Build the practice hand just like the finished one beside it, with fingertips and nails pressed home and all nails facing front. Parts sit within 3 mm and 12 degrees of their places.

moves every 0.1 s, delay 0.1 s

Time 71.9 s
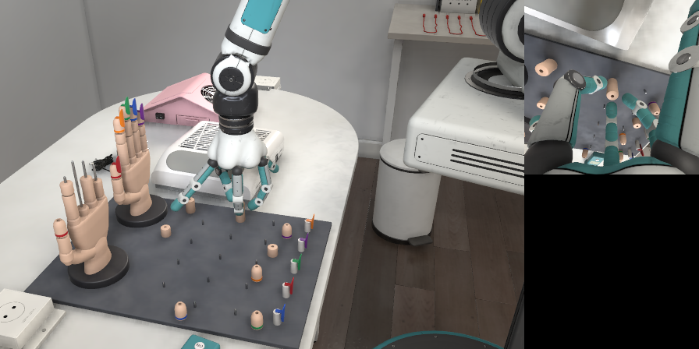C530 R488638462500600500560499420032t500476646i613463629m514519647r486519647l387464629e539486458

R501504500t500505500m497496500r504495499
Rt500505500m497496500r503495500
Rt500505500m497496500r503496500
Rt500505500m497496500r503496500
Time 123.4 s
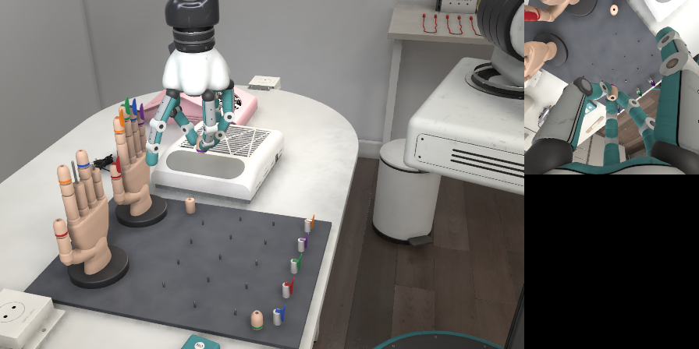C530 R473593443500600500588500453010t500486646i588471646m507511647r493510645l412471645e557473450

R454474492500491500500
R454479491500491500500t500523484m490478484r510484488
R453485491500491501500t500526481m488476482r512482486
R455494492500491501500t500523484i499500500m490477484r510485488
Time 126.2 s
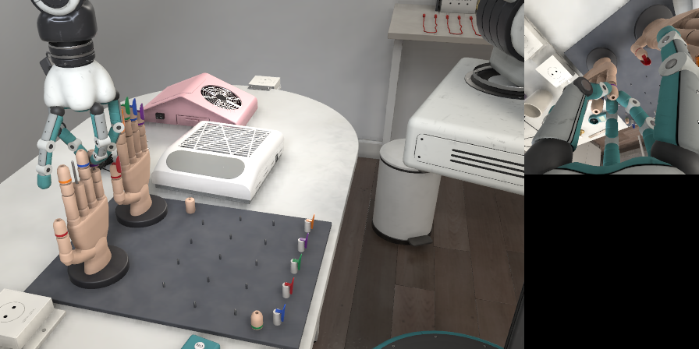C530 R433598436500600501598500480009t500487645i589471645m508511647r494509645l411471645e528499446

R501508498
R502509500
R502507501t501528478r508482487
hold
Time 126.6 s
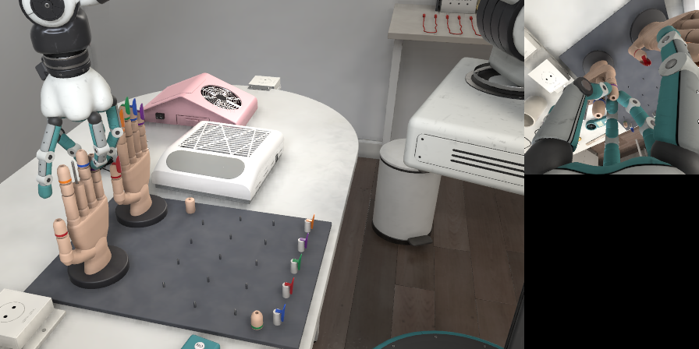C530 R433600435502600508598500480009t500487645i589471645m509510646r494509644l411471645e527501443

Rt501528478r508483488
Rt501528478m486473478
Rt501528479
Rt501517490m492484490r504490494
R502504501t500502499m499498499r500499499
Rt500499500m501500500r499500500
hold
Rt500500499m500500499r499500500
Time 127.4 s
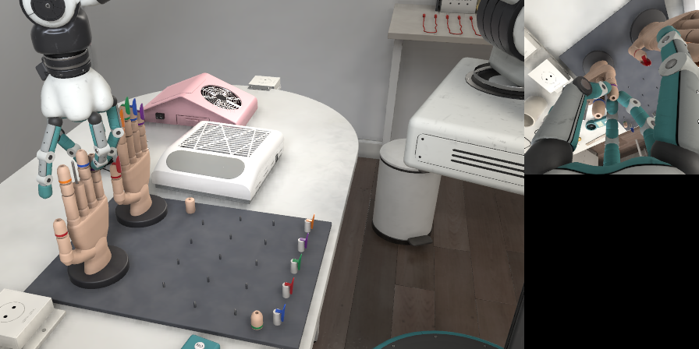C530 R433600435502600508598500480012t500485646i589471645m509512647r494510645l411471645e526502443

R502499501t500500499m500500499r500501499
Rt500496500i503499499m503504500r497505500l497499499
Rt500490501i513496493m506509500r493509501l489496494
Rt500489501i513496492m505508500l483494490
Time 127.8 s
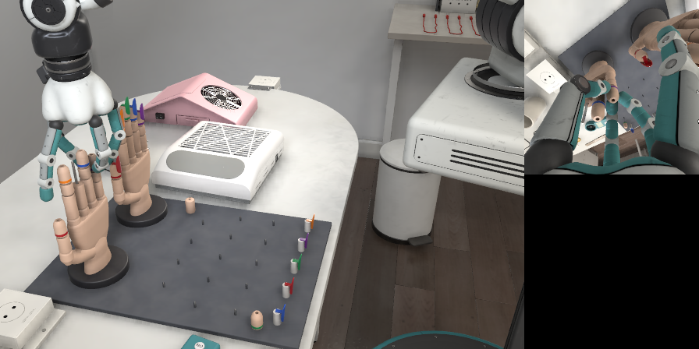C530 R433601435502600508598499480016t500483645i590471645m510513646r493512644l411471645e526502443

Rt500495501i512496492m503504500r495505502l485495490
Ri509497493m500501500l487496490
Rt500502500i510497492
Rl495498496
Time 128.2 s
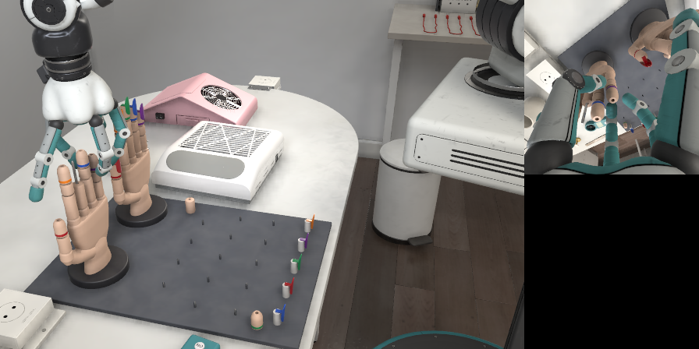C530 R433601436502600508598500480034t500474647i605466636m515520646r486519646l394465634e526502443

Ri505498495l497499498
hold
Rt500494502m504505502r496505502
Rt500474506m515521506r485521506
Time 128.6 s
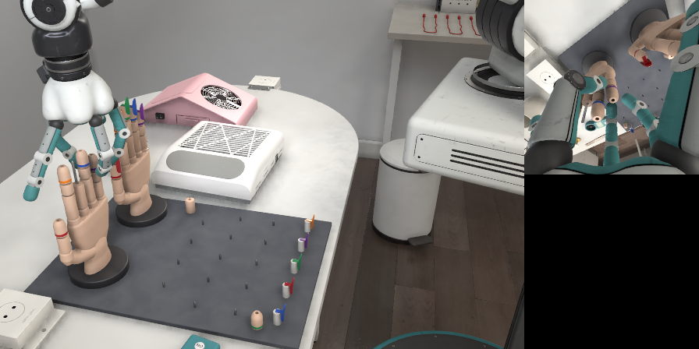C530 R433601435502600508598500480033t500476647i612464630m514520646r486520647l388463630e526502443

Rt500454505m528539505r473537505
Rt500446498m532544499r468544498l499500499
Rt500462495m525534494r475535494
Rt500478494
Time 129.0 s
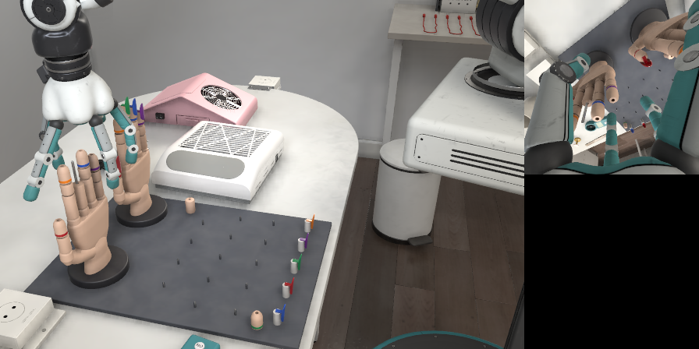C530 R433601435502600508598500480118t500431652i613463629m539554653r461553653l388463630e526502443

Rt500491497
hold
hold
R502491500t500508500m499498500r501498500
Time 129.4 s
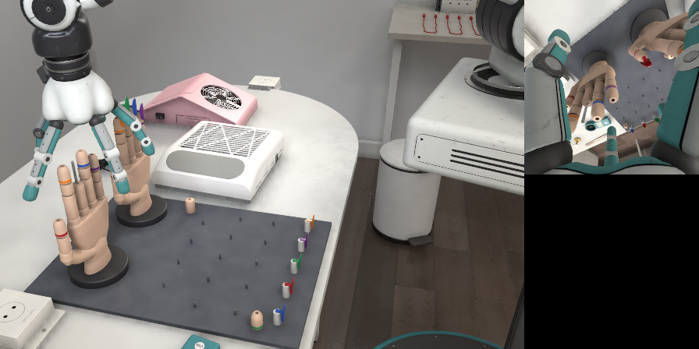C530 R433601435502600508598500480158t500409647i613463629m552572647r447573647l387463629e526502443

R504481500t500512500m497495500r503495500
R509471499t500512500m495493500r505493500
R516467496499500500500t500509500m494492500r506492500
R526470493498500500500t500506500m494492500r506492500
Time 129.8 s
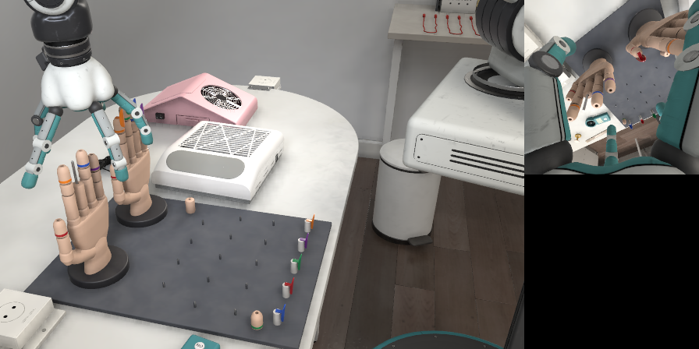C530 R434594435502600508598500480148t500421647i613463629m549567647r451568647l387463629e529498443

R535477490497500500500t500505500m494492500r506492500
R542487487497501501500t500504500m494492500r506492500
R547496485497501500500t500505500m493491500r506492500
R549504485497500500500t500506500m493491500r506492500
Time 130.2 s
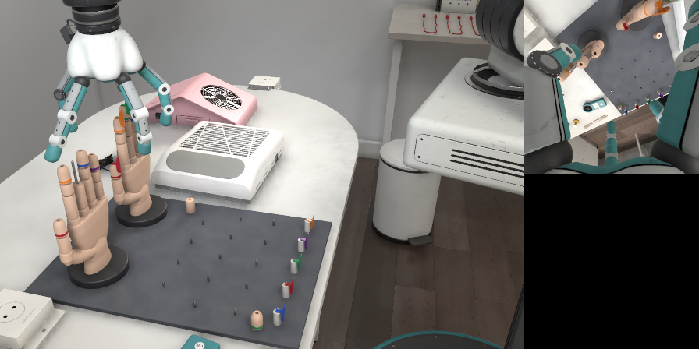C530 R448584430501600504598500479127t500428647i613463629m542557647r458558647l387463629e542484443

R548510485497500500500t500507500m494491500r506492500
R546515486t500507500m494491500r506492500
R545519486499500500500t500507500m493491500r506491500
R545522486499501500500t500508500m493491500r507491500
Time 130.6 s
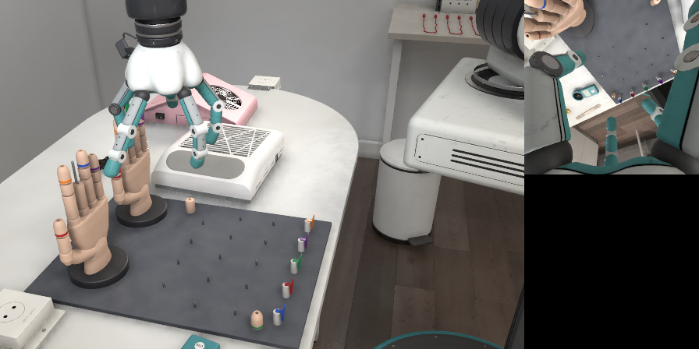C530 R469589423500600501598500479105t500436647i613463629m534547647r465548647l387463629e555475443

R545524487t500508499m493491498r507491499
R543527487t500508500m493491494r507491496
R540530487t500509500m493491490r507490492
R538533489t500510500m494491489r506491490
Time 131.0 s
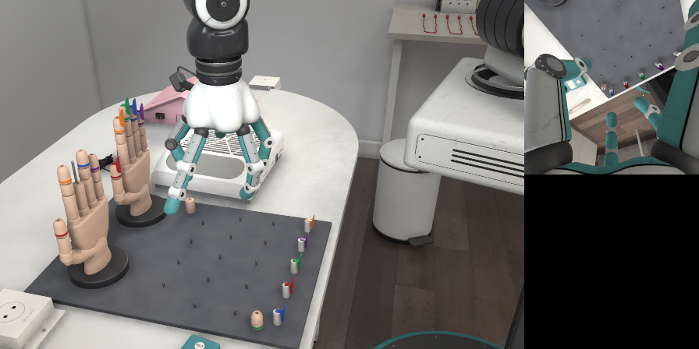C530 R487600417500600500598500478080t500446646i613463629m526535645r473537646l387463629e562471441

R536536490t500511496m494492491r506492489
R533538492t500511492m494492495r506492493
R528539493t500511489m494491498r506492496
R522541495t500510490m494491499r506491499
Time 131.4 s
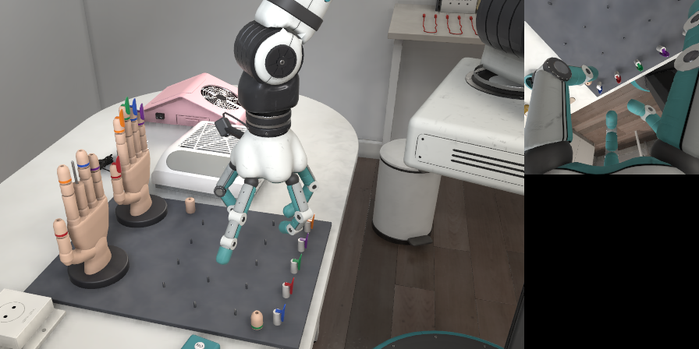C530 R503616412500600500598500478052t500460643i613463629m518525633r481526634l387463629e561473436

R517542497499501500500t500510494m497496500r503496500
R510538498t500508497m497496500r503496500
R505531500t500507499r503496500
R502521500t500505500
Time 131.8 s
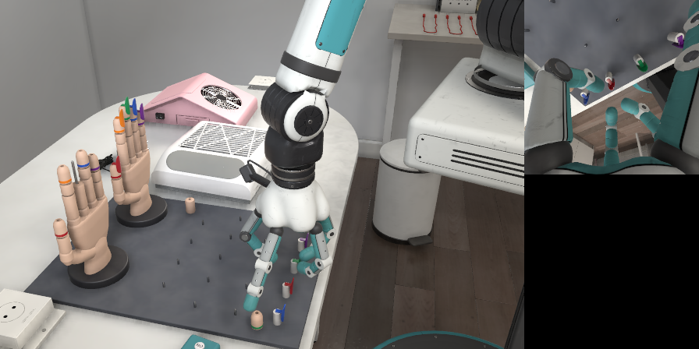C530 R510634410500600500597500477032t500472633i613463629m513517633r486519633l387463629e551480430

R501513500t500505500
R501505500t500502499m499499499r501499499
Rt500506496i497501503m497495496r503495496l504501503
Rt500503500i501500500m500501500r500501500l501500500
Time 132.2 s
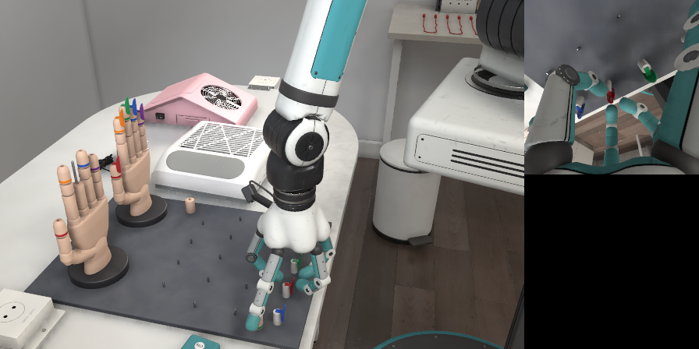C530 R510641410500600500597500477024t500478633i613463629m511515633r489515633l387463629e546484427

Rt500503499i499500501m499498499r501498499l501500501
Rt500499502i501500499m500501502r500501502l498499498
R500500500t500502501m499499501r501499501
R500500499t500500501m500500501r500500501l499500500
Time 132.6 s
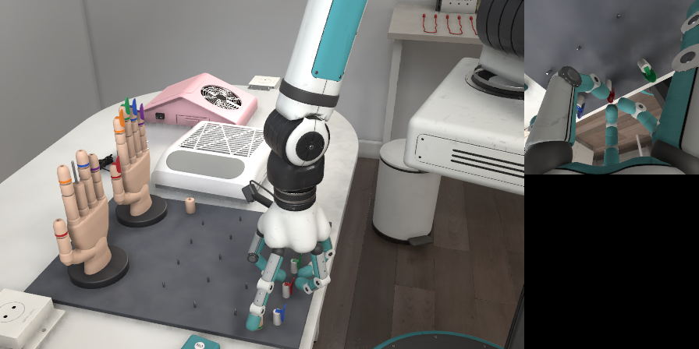C530 R510641410500600499597500477019t500481632i612464630m510514632r490514632l388463630e547484427

Rt500503499i497501503m499498499r501498499l502501502
Rt500502500i501500500m499498500r501498500l499500500
Rt500504500m497496500r503496500
Rt500504501
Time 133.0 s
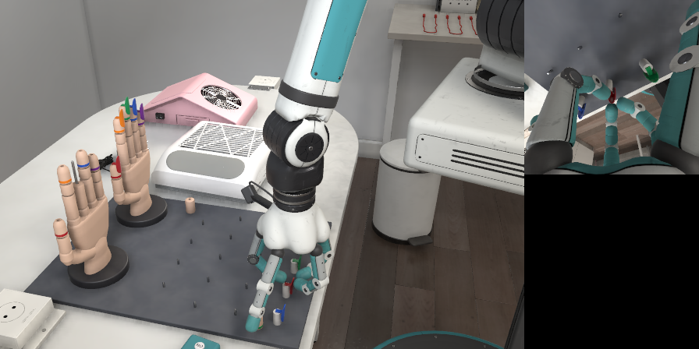C530 R510641409500600499597500477015t500484632i612464630m509512632r491512632l388464630e546485427

Rt500504500m497496500r503496500
Rt500505500m497496500r503496500
Rt500505500m497496500r503496500
Rt500505500m496496500r504495500
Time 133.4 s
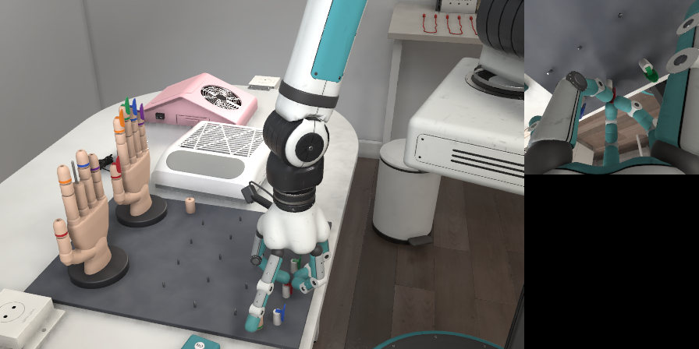C530 R510641409500600499597500477005t500490632i612464631m507508633r493508633l387463629e546485427

Rt500505500m495495501r504495501
Rt500500499m498499498r502499498l501500501
Rt500502497i499500500m497498496r503498495l503501503
Rt500503496i496501504m497498495r503497494l506502505
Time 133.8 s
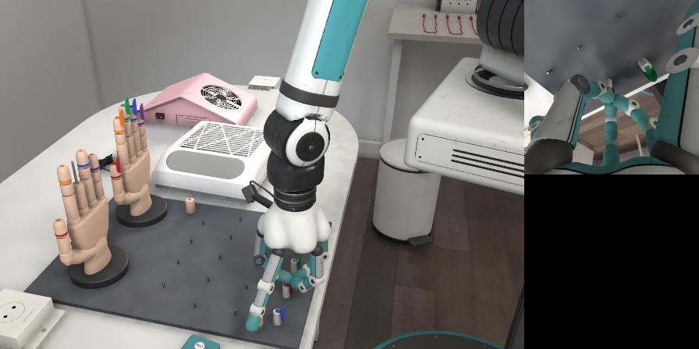C530 R510641409500600499597500477000t500492633i611464631m505506634r494506635l387463629e546484427

Ri494502505m496497496r504496496l507502506
Ri494502504l506502505
R500498500t500503498i495501504l506502505
R500492500i494502504l506502505
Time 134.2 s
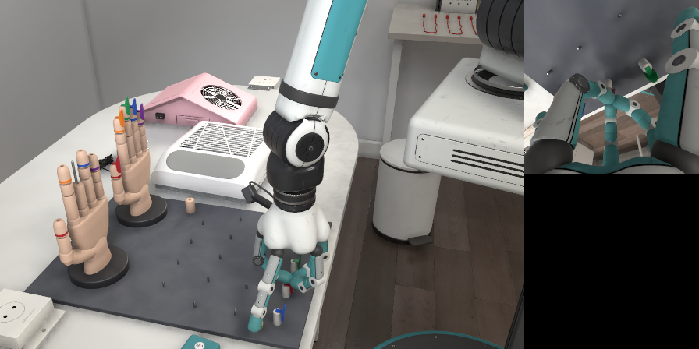C530 R510641409500600500597500477000t500493632i604467637m506506633r494506633l394466635e546485427

R500485500i494502504l506502504
R495478499i496501502l503501502
R488473499i496501502m497498498r503497497
R477467500i496501502l503501502
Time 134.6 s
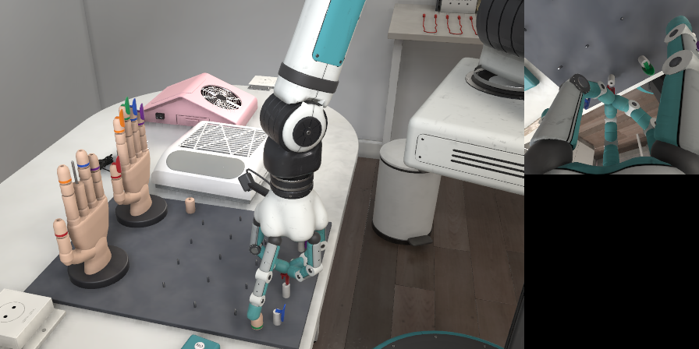C530 R508634409500600499597500477000t500493632i598468641m505505633r495505633l400468640e550481429

R467463500i495502503
R460463500
R457465500
R456467501
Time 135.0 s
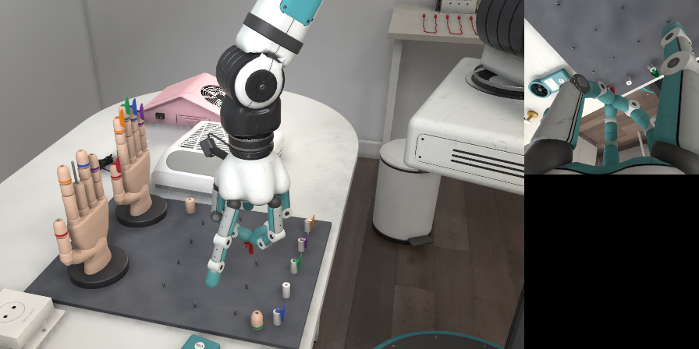C530 R493618409500600499597500477000t500493632i593470643m505505633r495505633l403468642e554477434

R456468501
R456469500
R456471500
R455472501501500500500
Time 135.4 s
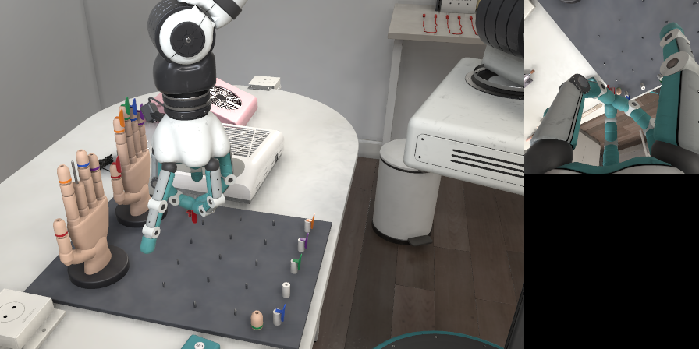C530 R473605409500600499597499477000t500493632i592470644m505505633r495505633l403468642e550479436

R454473502
R453475501
R453477500501500500500
R453480499
